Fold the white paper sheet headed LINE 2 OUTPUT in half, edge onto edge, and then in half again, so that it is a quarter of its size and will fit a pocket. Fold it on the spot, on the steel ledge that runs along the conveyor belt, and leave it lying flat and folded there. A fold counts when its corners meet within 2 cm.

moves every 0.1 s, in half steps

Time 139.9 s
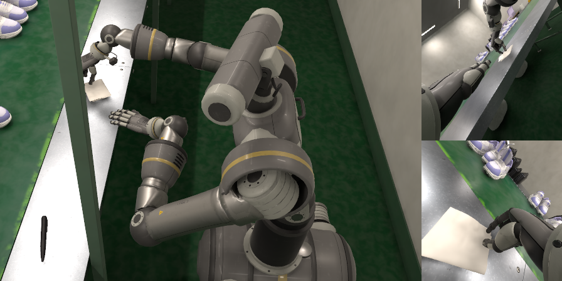C546 R420770568500600499404500472005t513527604i518552606m505536558r492534551l482533547e518728564 L468766506466593515577537448025t547413562i523380581m503371586r485378582l467397571e488745409

R500488500
R501478501e503486508
R501470501
R500460500
R499454499500500500500
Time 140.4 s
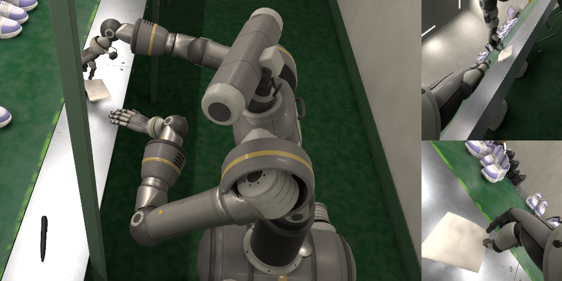C546 R420763568500600499404500472004t513527604i518552606m505536558r492534551l482533547e518725566 L468765506466593515577537448025t547413562i523380581m503371586r485378582l467397571e488745409

R500448500
R500448500
R500468500
hold
hold
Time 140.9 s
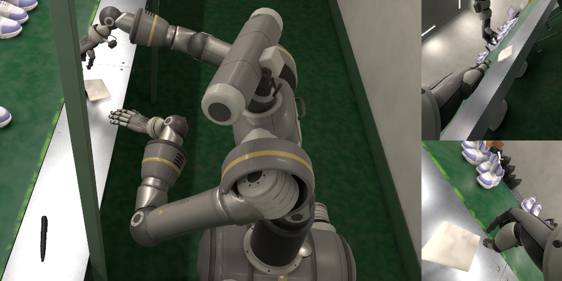C546 R420753568500600500404500472004t513527604i518552606m505536558r492534551l482533547e518722568 L467766506466593515577537448025t547413562i523380581m503371586r485378582l467397571e488745409

hold
Rt499492500i500507500
Rt499491500
Rt499492500i500508500
hold
hold
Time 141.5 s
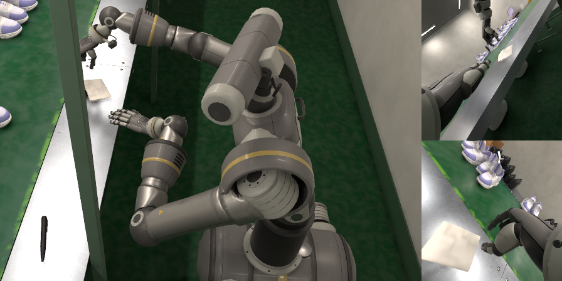C546 R420753568500600499404500472017t512519605i518560606m505536558r492534551l482533547e518722568 L467766506466593515577537448025t547413562i523380581m503371586r485378582l467397571e488745409

hold
hold
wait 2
R494528500503494497500
R490554502503488494500
R492558500501488496500
